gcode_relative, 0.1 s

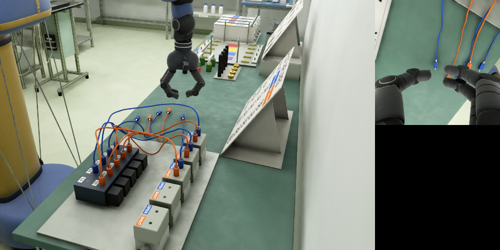R 873 -137 102, -1 0 -100, -94 -34 1, 25, tips 0 -24 159, 15 23 160, -15 23 160. Camera 1176 -1233 622, -22 84 -49, 97 26 2

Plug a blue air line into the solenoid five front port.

G91 G1 X0.4 Y0.8 Z-10.8 A0.0 B0.2 C0.1 S25.2
